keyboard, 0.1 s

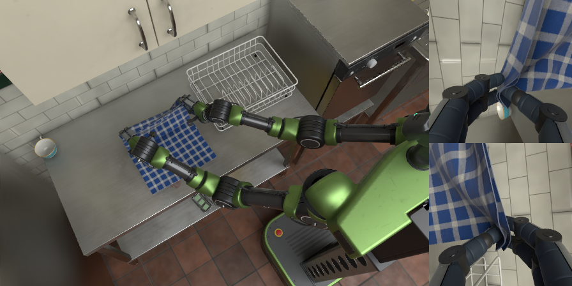R -166 1270 759, -76 24 60, -13 -97 23, 0, tips 0 -4 145, 12 7 147, -12 3 147. L -391 1268 611, -62 38 69, 25 93 -29, 0, tips 0 8 145, 12 -4 147, -12 -4 146. Camera 2360, -2 91 41, 100 3 0

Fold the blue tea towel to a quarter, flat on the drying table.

R> d4 f4 s7 e2 L> d4 f4 s8
